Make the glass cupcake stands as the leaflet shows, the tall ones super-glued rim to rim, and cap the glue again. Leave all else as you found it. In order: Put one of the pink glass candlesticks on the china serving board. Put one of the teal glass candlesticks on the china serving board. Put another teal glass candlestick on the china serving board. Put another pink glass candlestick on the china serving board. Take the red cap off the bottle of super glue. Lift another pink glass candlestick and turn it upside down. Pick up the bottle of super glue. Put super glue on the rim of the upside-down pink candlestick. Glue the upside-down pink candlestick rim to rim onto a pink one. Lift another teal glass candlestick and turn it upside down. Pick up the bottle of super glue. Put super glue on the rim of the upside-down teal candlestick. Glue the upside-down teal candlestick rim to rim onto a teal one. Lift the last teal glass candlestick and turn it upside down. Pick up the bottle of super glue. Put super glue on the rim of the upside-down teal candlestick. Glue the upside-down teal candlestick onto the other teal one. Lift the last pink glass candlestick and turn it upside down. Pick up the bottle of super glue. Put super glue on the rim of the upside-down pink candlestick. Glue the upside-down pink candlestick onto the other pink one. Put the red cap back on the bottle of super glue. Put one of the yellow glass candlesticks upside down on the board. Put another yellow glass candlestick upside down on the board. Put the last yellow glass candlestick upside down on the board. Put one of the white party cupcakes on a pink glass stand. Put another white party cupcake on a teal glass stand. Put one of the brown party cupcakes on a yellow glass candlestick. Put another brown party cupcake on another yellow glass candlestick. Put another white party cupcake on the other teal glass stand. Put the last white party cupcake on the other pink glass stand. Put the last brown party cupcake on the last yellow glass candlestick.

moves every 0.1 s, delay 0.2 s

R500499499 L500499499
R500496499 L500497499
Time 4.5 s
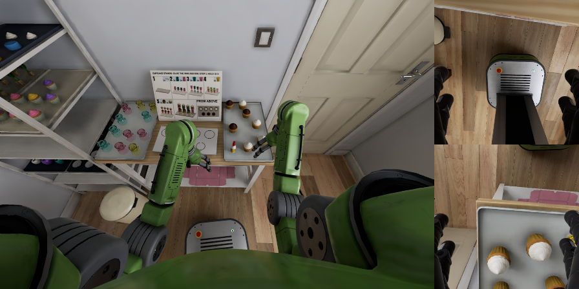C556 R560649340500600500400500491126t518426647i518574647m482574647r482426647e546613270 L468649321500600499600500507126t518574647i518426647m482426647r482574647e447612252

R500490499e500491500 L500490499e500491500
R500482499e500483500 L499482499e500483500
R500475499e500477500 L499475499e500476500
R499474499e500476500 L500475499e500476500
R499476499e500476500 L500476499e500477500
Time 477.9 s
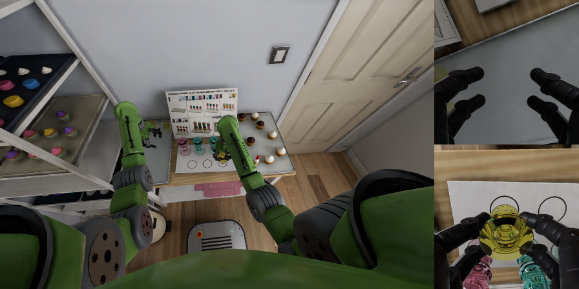C557 R507679343495600498401495490029t519476645i518521646m482520646r482478646e537627273 L409674368509599510471512405052t519534646i518466647m482466646r482534646e429621289

R500509499i501488497m501490497r501513496
R500506500i501488497m501490497r501513496
R500503499
R500501499
L501499499
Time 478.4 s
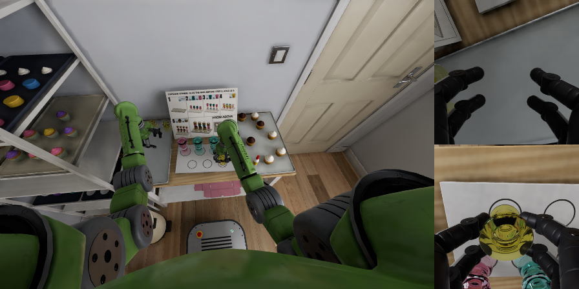C557 R507684344495600499401495490030t518475646i518521646m482520646r482477646e537629272 L409674368509599510471512405052t519534646i518466647m482466646r482534646e429621289

hold
hold
hold
hold
R501498499
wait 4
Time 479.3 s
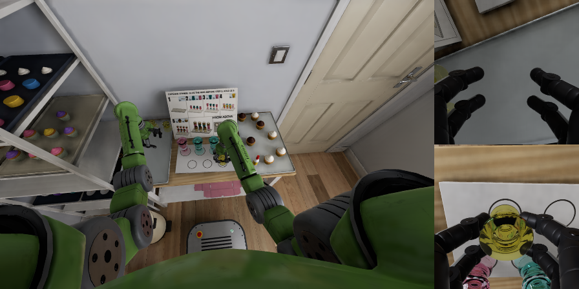C557 R507684344495600499401495490030t518475646i518521646m482520646r482477646e537629272 L409674368509599510471512405052t519534646i518466647m482466646r482534646e429621289

R501500500
R500501500
R500502499
R500502499
R501502499
R501501499
R501501499
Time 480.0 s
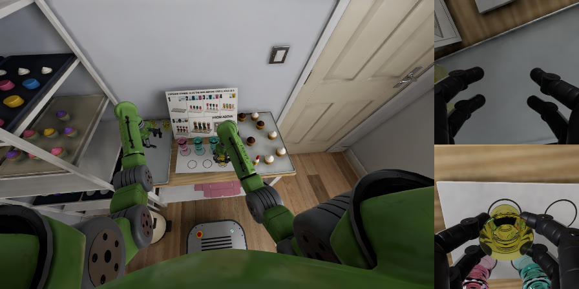C557 R507685344495600499401495490030t518475646i518521646m482520646r482477646e537629273 L409674368509599510471512405052t519534646i518466647m482466646r482534646e429621289

R501501499
R501502499
hold
hold
hold
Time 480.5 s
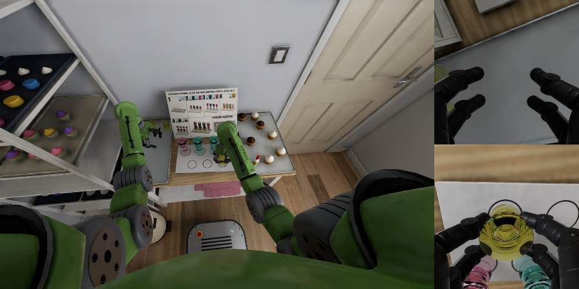C557 R507686344495600499401495490031t519475646i518522646m482521646r482477647e537629273 L409674368509599510471512405052t519534646i518466647m482466646r482534646e429621289

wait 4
Rm501491497r501512496
Rt500504499i500494499m500495499r500506499
Rt500499500i500500501m500500501r500499500
Ri500501500m500501500
Rt500498500i500502500m500502500r500498500
Rt500498500i500503500m500503500r500498500
Rt500497500i500504500m500504500r500496500
Rt500491500i500513500m500514500r500488500
Rt500488501i500519500m500519500r500482500
Rt500491500i500514500m500514500r500488500
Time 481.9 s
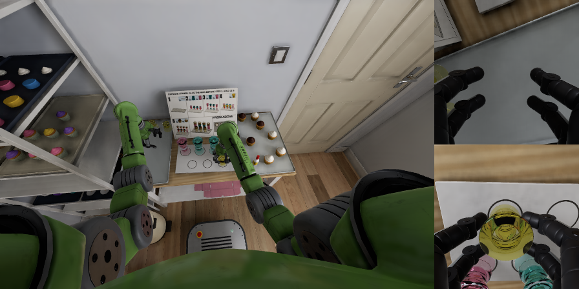C557 R507686344495600499401495490041t519470646i518527646m482526646r482472647e537629273 L409674368509599510471512405052t519534646i518466647m482466646r482534646e429621289

Rt500496500i500506500m500507500r500495500
Rm500501500
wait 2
R501498499
R501497498
R501495498
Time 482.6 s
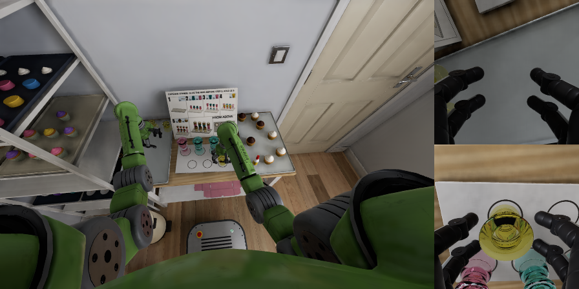C557 R507686344495600499401495490062t519461646i518539646m482539646r482461647e537629273 L409674368509599510471512405052t519534646i518466647m482466646r482534646e429621289

R500493499
R500490500
R501489499
R501489499
R501489499
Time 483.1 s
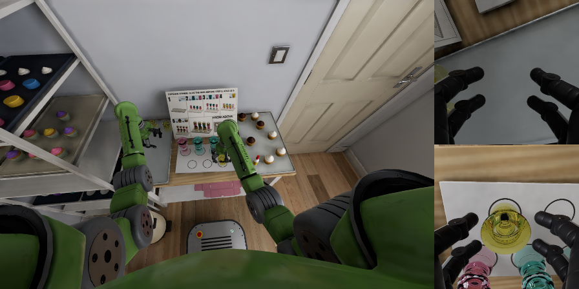C557 R507682344495600499401495490062t519461646i518539646m482539646r482461647e537628273 L409674368509599510471512405052t519534646i518466647m482466646r482534646e429621289

R500487498
R500485497
R500480497
R501476498
R501474498499501501500
